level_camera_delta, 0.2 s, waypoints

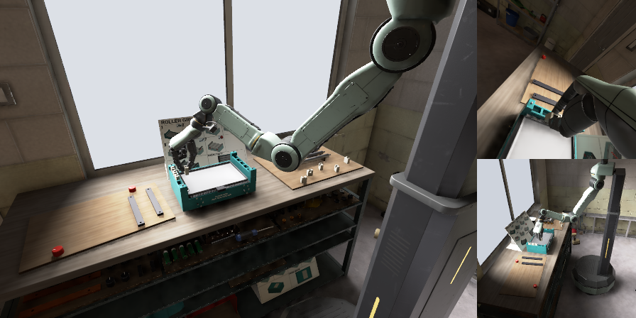R -216 465 871, 1 100 0, -97 1 -26, 0, tips 20 43 148, 22 66 150, 8 54 76, -13 51 67. Base. Camera 633, 0 44 90, 100 1 0

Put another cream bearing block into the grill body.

R477509493500493501500t501507499i501493497m500500501r500500500 B500500500
